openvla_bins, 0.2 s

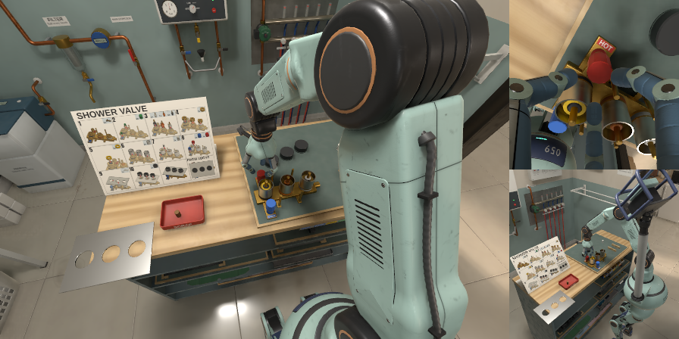R 21 -3 716, 1 63 78, 96 -23 18, 39, tips 0 -28 146, 24 14 147, -24 14 146. Base. Head -17 52. Camera 669, 0 -62 -78

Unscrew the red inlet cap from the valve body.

128 128 129 128 128 128 71 128 128 128 128 128 128 128 128 128 128 128 128 128 128
